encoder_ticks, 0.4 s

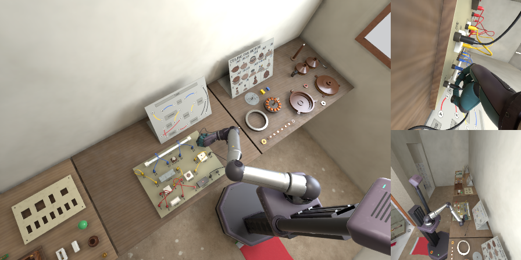R joints -60 89 -56 91 -29 -95 -22, 550 359 50, 68 58 -44, -64 77 2, 0, tips 16 36 106, 19 56 108, 6 45 62, -10 43 56, -22 41 51. Torso joints 728. Base. Camera 116 640 1323, 35 -21 -91, -32 -94 9
1370,3060,1411,3080,1718,967,1803,0,16,36,106,19,56,108,6,45,62,-10,43,56,-22,41,51,728,0,0,2048

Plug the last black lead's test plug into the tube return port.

1373,3069,1418,3074,1722,970,1797,0,20,54,95,23,38,96,6,45,62,-10,42,57,-21,41,51,728,0,0,2048
